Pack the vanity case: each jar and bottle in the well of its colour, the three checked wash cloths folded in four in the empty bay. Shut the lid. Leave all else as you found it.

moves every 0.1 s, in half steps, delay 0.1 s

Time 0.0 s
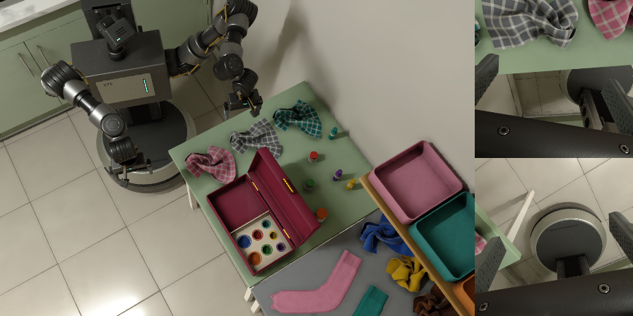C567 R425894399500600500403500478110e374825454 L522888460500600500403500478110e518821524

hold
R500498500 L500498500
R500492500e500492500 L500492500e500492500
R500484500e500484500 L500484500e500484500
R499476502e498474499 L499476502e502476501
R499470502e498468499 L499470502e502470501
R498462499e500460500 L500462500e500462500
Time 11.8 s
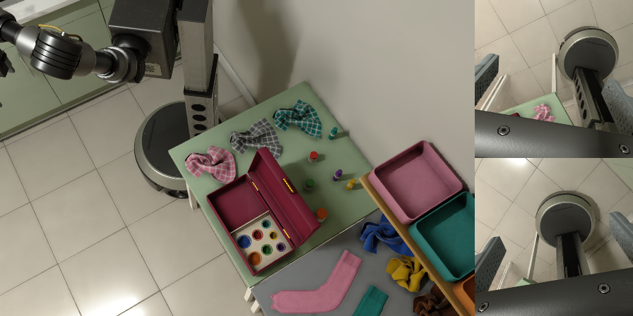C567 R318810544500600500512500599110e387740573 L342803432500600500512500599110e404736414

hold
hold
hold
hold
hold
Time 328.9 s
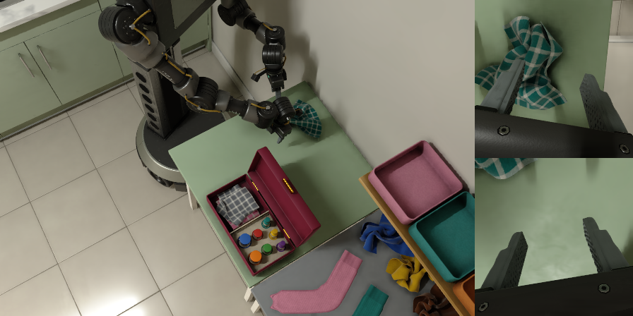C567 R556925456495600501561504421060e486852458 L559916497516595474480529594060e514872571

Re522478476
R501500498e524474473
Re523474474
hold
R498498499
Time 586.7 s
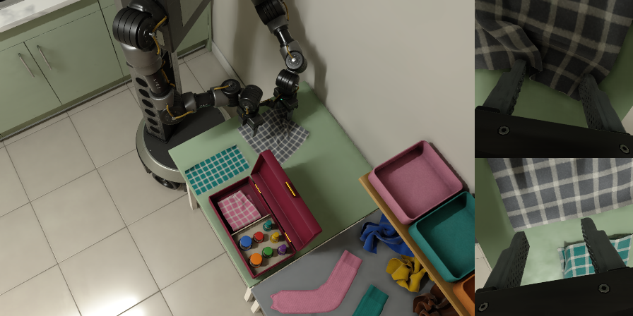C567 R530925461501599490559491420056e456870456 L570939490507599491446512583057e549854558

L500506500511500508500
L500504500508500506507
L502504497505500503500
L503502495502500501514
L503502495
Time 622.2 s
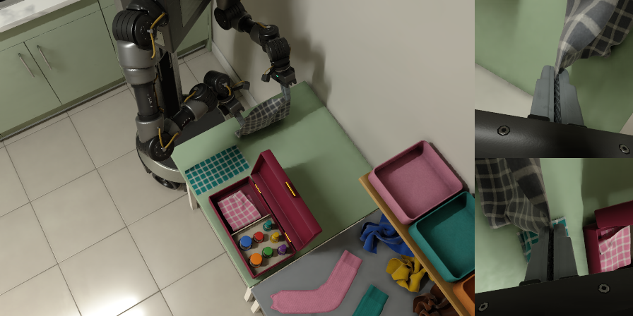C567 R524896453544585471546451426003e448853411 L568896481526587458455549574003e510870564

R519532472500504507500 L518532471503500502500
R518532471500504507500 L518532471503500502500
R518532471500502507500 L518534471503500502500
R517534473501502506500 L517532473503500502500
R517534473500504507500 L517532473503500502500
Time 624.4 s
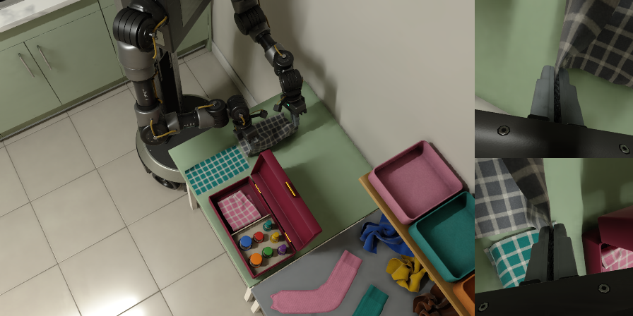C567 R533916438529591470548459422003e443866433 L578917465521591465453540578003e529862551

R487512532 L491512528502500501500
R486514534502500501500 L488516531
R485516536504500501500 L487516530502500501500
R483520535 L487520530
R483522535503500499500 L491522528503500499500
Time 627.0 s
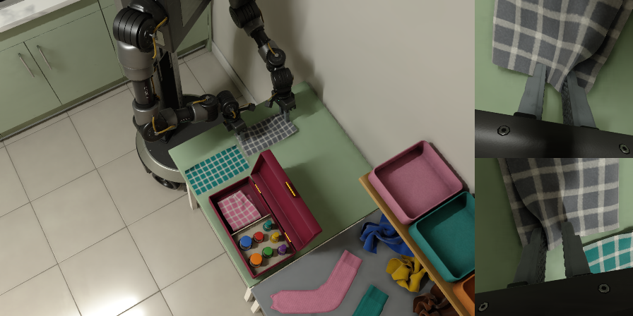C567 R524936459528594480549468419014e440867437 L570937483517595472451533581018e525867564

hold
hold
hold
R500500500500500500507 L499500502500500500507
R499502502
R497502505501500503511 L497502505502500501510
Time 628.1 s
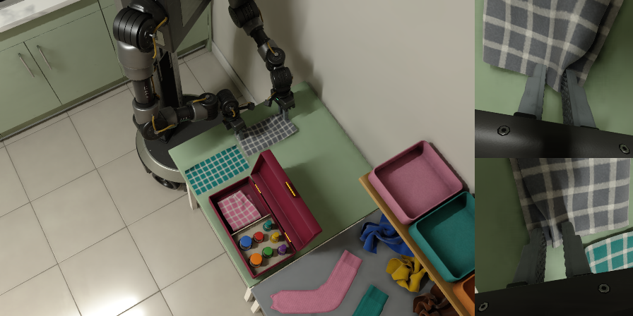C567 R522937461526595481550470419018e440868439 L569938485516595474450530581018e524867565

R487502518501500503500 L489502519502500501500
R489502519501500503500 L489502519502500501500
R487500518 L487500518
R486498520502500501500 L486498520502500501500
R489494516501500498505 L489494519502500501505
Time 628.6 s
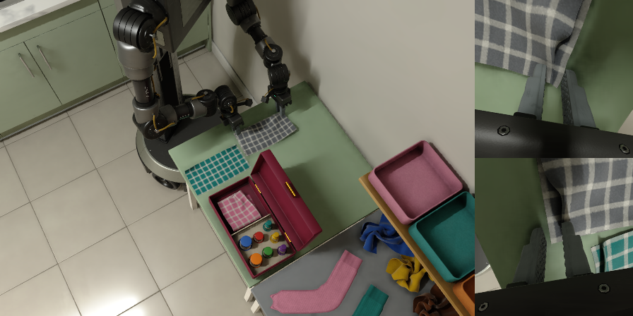C567 R519938466524595481550472418018e439868440 L566938490515596476450528582018e521869569

R490488518 L490486518500500500500
R494480513501498496511 L491480516498500499511
R493472510502498494500 L494472513
R493468507502498494507 L494468508498500499507e477504508
R495468507502498494500 L494468505
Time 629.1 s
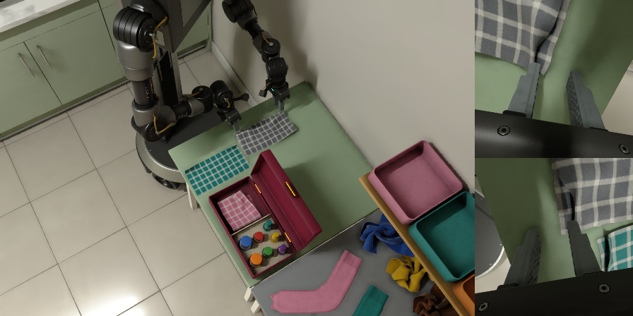C567 R516933470527595483550471419035e439867436 L564933495515596475450529582035e518870574

R498472503501498496500 L495472504498500499500
R499480502499500497500 L498480503
R499488504499500497500 L501488503498500499500
hold
R500498500
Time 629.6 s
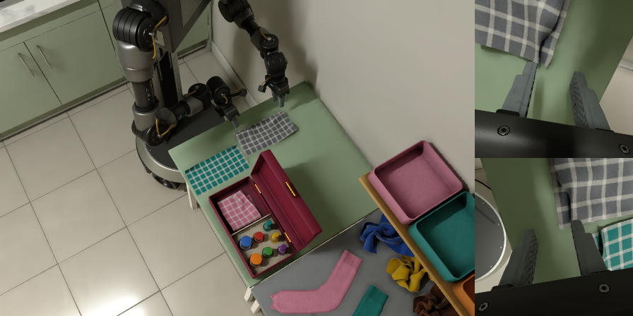C567 R516927471531594483550469419036e441865431 L563927495516595474451531581036e514871575

hold
hold
hold
R499498494500502500500
R498494489501506498500
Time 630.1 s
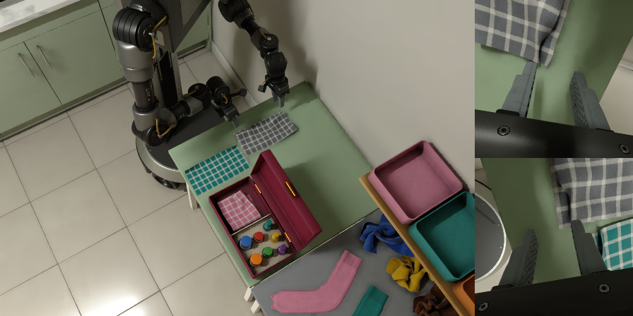C567 R516927471531594483550469419036e441865431 L563927495516595474451531581036e514871575

R494488477503512499500
R491484467504518498503
R489478456505524496500
R489474446505528496500
R489472439503532495500
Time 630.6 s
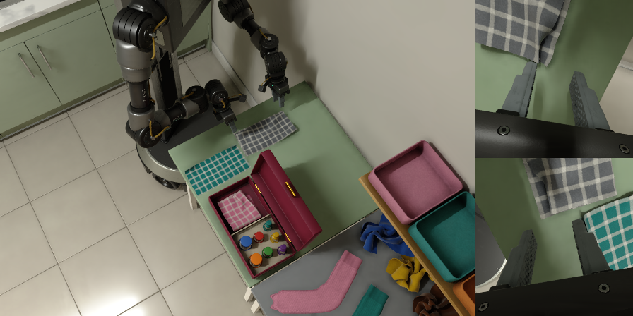C567 R514923463530594482536471411039e436864429 L563927495516595474451531581036e514871575

R488472440503534495504
R487470438503534495500
R487472438503532495500
R490474437503532495500
R492478438505534496503
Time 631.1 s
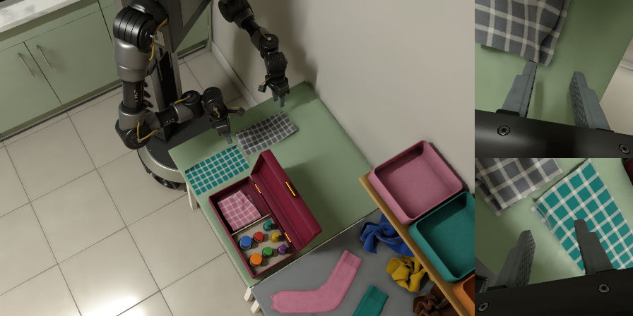C567 R511916447528593477508474404043e427862428 L563927495516595474451531581036e514871575

R493484439507534497500
R498488440506534499500e492514536
R502494441506532499500e506516541
R505498437507532500504e515518545
R502502441509532501500 L500500500
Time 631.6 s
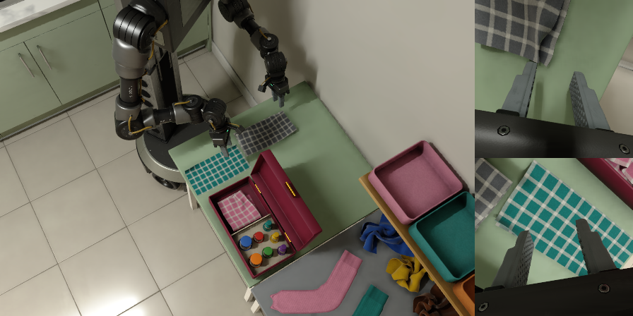C567 R510912431522594475479480404050e422866438 L563927495516595474451531581036e514871575

R504504442509534501500
R504502442510532500500
R505502440508532498506
R504502442508532498500
R505502440508532498500
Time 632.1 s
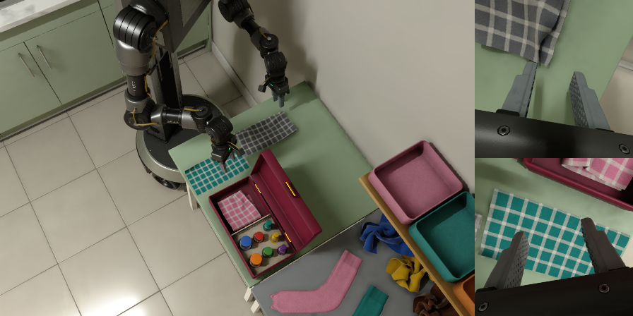C567 R510913416516596479452489413056e430870450 L563927495516595474451531581036e514871575

R506502443508532498500
R504504445508532498500
R505510447510530500500
R504516452512528501500
R507522459510526502500
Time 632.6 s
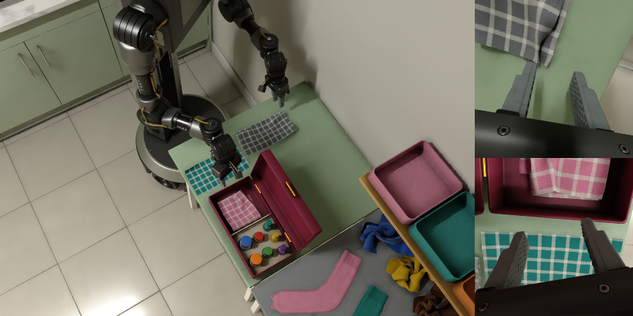C567 R511914403512598483432496427056e442871452 L563927495516595474451531581036e514871575

R506528463509524504500
R506532467510522507500
R505534472510520507500
R506530477509516504500
R505524482508512503500
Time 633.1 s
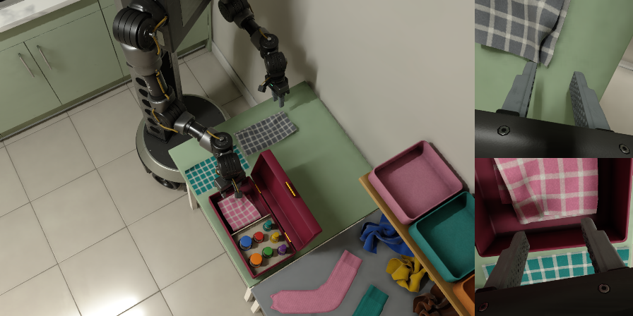C567 R513923393505600492417499444056e455869449 L563927495516595474451531581036e514871575

R505514486505508503500
R503508492503506502500
R501504496
hold
R500500500
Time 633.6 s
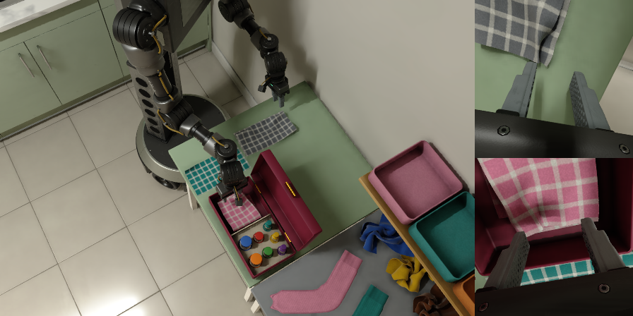C567 R513926390503600496414500449056e462867448 L563927495516595474451531581036e514871575

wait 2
R500502500
R500508500
R500514500
R500520500
R500526500
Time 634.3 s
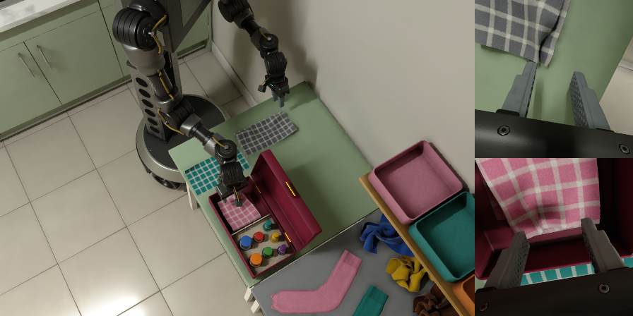C567 R513928390503600496414500449056e462867449 L563927495516595474451531581036e514871575

R500532500
R500532500
R499528502
R497522501
R500516500
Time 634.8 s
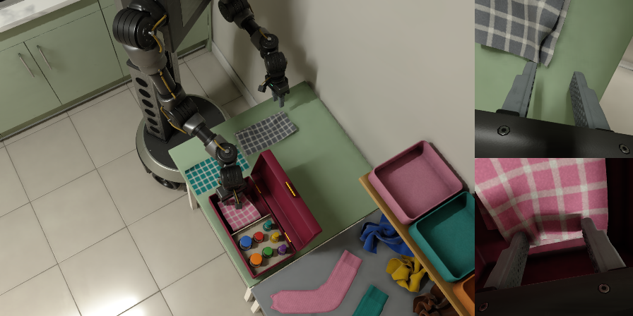C567 R513935390503600496414500449056e466867451 L563927495516595474451531581036e514871575

R500510500
R502506501
R500506500
hold
hold
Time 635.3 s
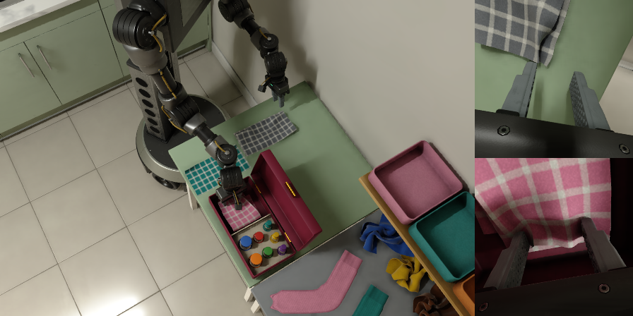C567 R514938390503600495414500449056e467867451 L563927495516595474451531581036e514871575

hold
R500502500500500500494
hold
hold
hold
R500502500500500500494
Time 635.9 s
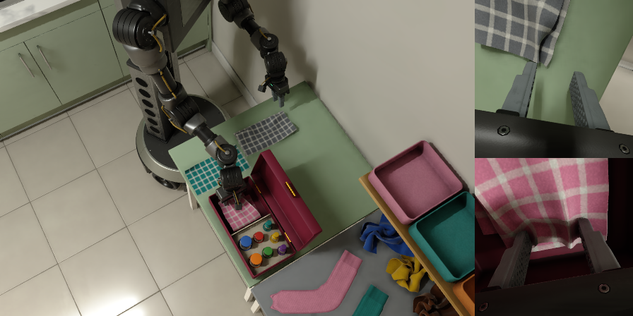C567 R513938390503600495414500449050e467867451 L563927495516595474451531581036e514871575

hold
hold
hold
R500502500500500500494
hold
hold
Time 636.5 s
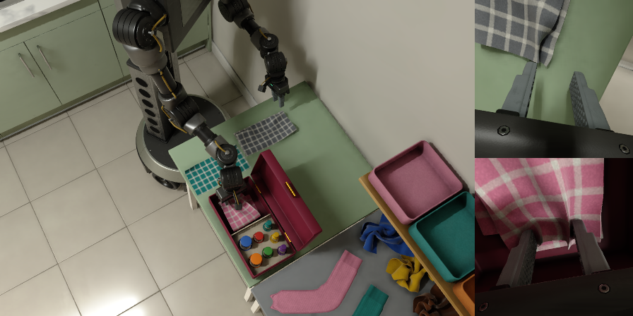C567 R513938390503600495414500449039e467867451 L563927495516595474451531581036e514871575

hold
R500502500501500498494
hold
hold
hold
R500502500502500501495
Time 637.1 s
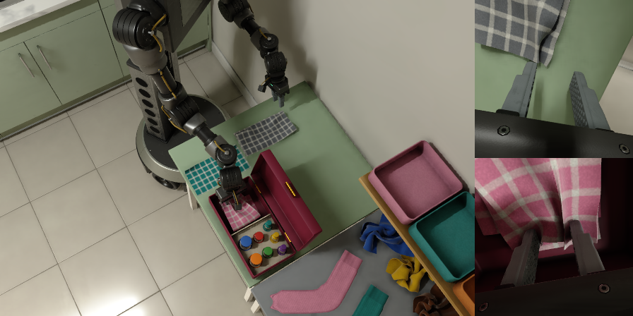C567 R513938390503600495414500449034e467867451 L563927495516595474451531581036e514871575

hold
R502502501500500500497
hold
hold
hold
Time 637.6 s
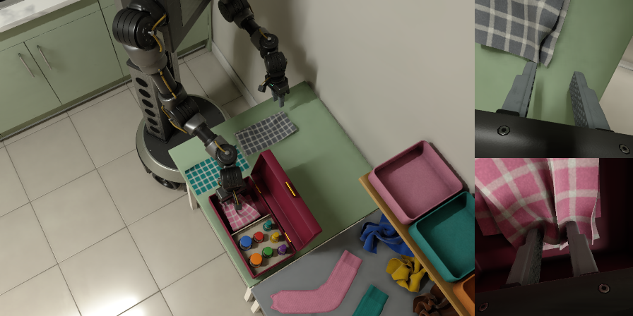C567 R513938390503600495414500449026e467867451 L563927495516595474451531581036e514871575

R499502502500500500496
hold
hold
hold
R500502500502500501494
hold
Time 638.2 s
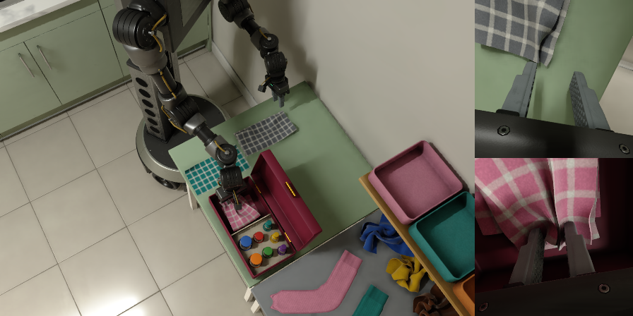C567 R513938390503600495414500449022e467867451 L563927495516595474451531581036e514871575

hold
hold
R500502500500500500495
hold
R500502500500500500497
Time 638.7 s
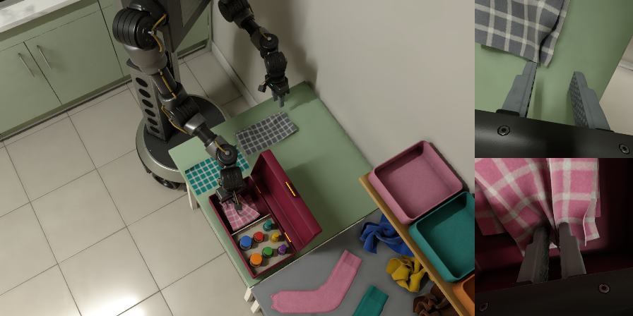C567 R513938390502600496414500449012e467867451 L563927495516595474451531581036e514871575

hold
R502502501500500500497
hold
R500502500501500498504
hold
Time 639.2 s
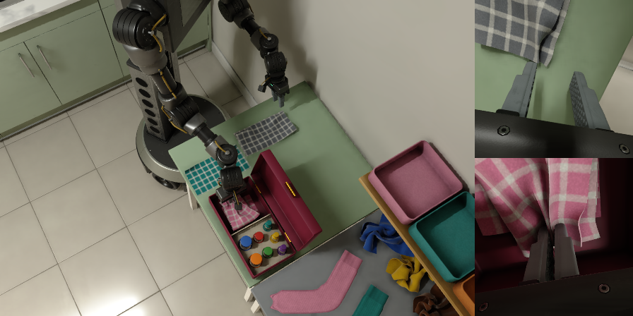C567 R513938390502600495414500449004e467867451 L563927495516595474451531581036e514871575

R502502501500500500495
hold
hold
hold
hold
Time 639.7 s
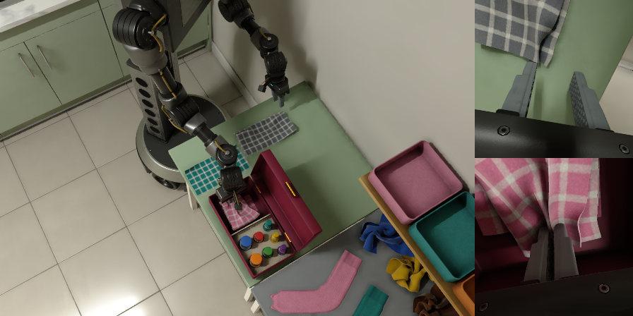C567 R513938390503600495414500449003e467867451 L563927495516595474451531581036e514871575

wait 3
R500500500
hold
R500498500
R500496500
R500494500
R500494500
R500494500
hold
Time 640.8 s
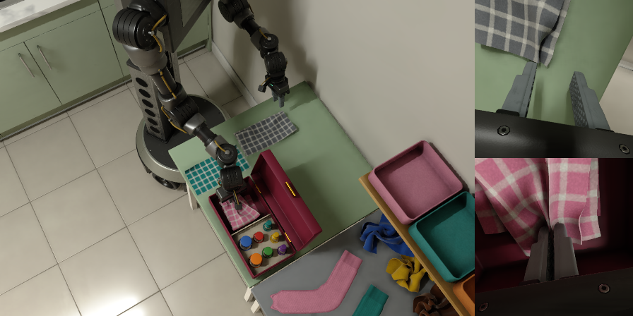C567 R513937390503600495414500449003e467867451 L563927495516595474451531581036e514871575

R500496500
hold
hold
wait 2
R500498500
R500496500
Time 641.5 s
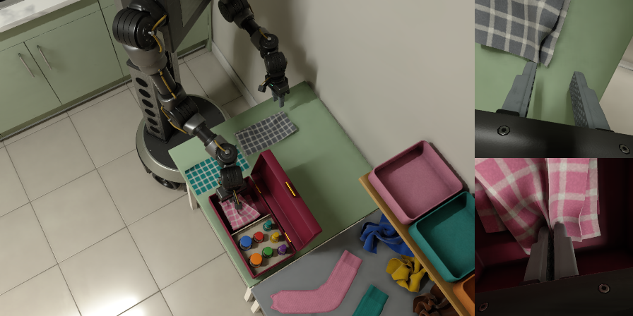C567 R513936390503600496414500449003e466867451 L563927495516595474451531581036e514871575

R500492500
R500488500
R502486501
R502484501
R502480501
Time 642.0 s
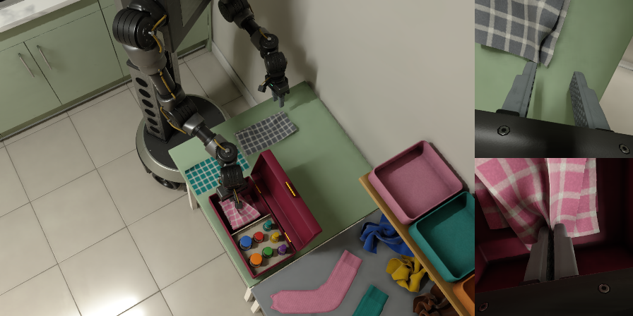C567 R514933390503600495414500449003e465867450 L563927495516595474451531581036e514871575

R501480503
R502482501
R502482501
R503484499
R502486501
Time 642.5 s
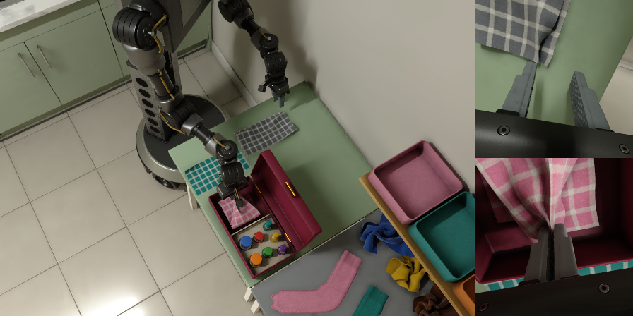C567 R514928391503600495414500449003e463867449 L563927495516595474451531581036e514871575

R500492500
R500494500
hold
hold
hold
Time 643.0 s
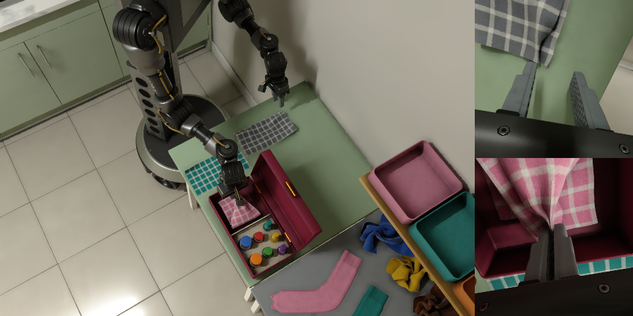C567 R514927391503600495414500449003e463867448 L563927495516595474451531581036e514871575

R502502501
R503504499
R504506501
R507508500
R509512501
R510514500
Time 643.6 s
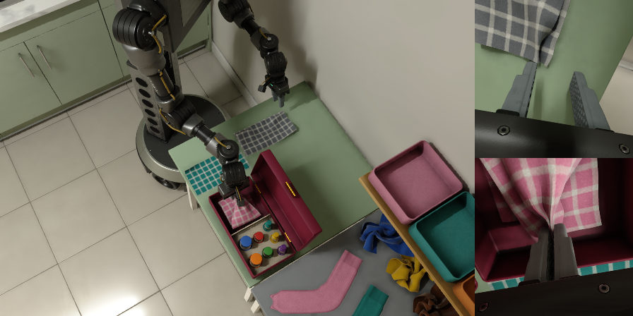C567 R516928391503600496414500449003e464867448 L563927495516595474451531581036e514871575

R513516499
R514516500
R513514502
R513512502
R512512501
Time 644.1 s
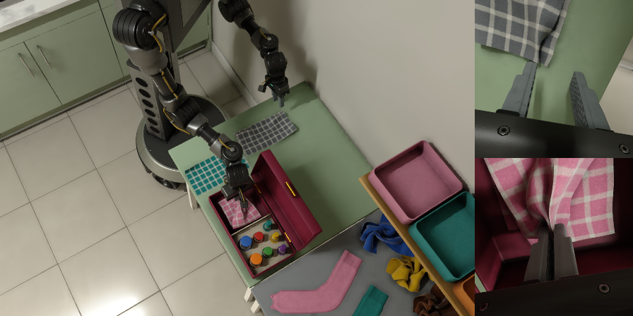C567 R519932391503600496414500449003e468866449 L563927495516595474451531581036e514871575

R510508500
R506506499
R504504501
hold
hold
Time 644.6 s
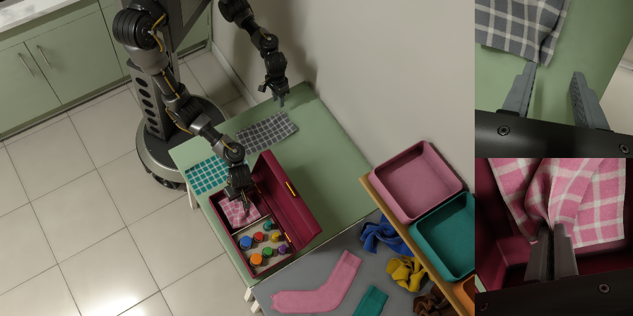C567 R521934391503600496414500449003e471865449 L563927495516595474451531581036e514871575

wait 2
R500500500500500500514
R500500500500500500505
R500498500500500500511
R498496499
R498494499500500500509
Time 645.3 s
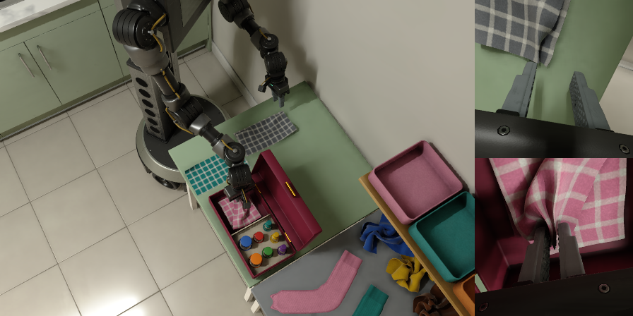C567 R521934391503600496414500449007e471865449 L563927495516595474451531581036e514871575

R496490499
R494486501500500500505
R493484500
R493482500500500500507
R491482499
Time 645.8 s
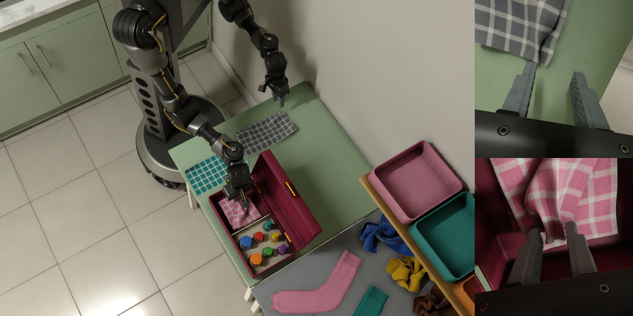C567 R520931391503600495414500449031e469866449 L563927495516595474451531581036e514871575

R490484500500500500510
R487486498
R484488499500500500510
R482490497
R482492497500500500509
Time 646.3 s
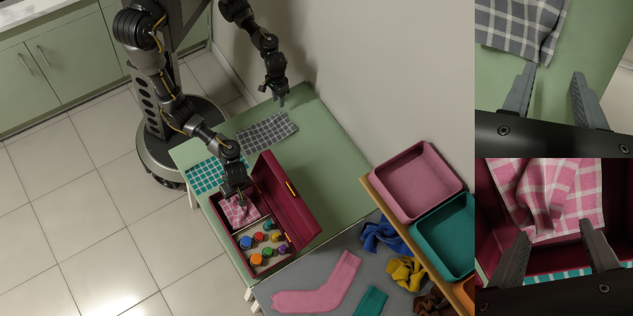C567 R516927390503600495414500449052e465867448 L563927495516595474451531581036e514871575

R482494497
R486496500
R491496499
R494498498
hold
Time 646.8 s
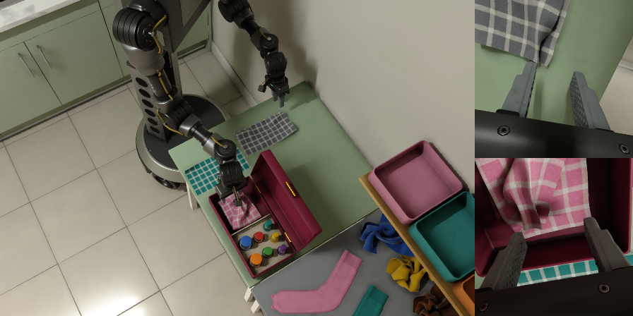C567 R513926390503600495414500449062e461868448 L563927495516595474451531581036e514871575

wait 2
R500502500
R499504502500500500497
R496510502500500500507
R492514504
R491520506
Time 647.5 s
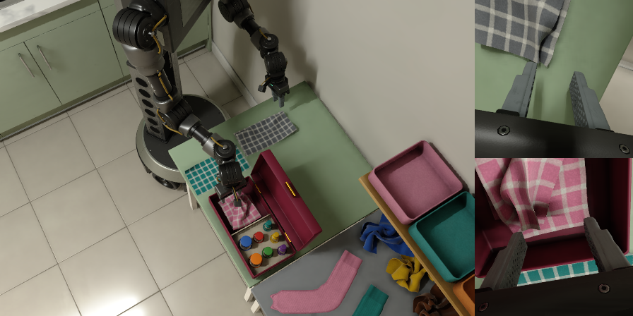C567 R512927390503600495414500449062e461868448 L563927495516595474451531581036e514871575

R491522506500500500495
R492524504
R494522501
R497522501
R498520499
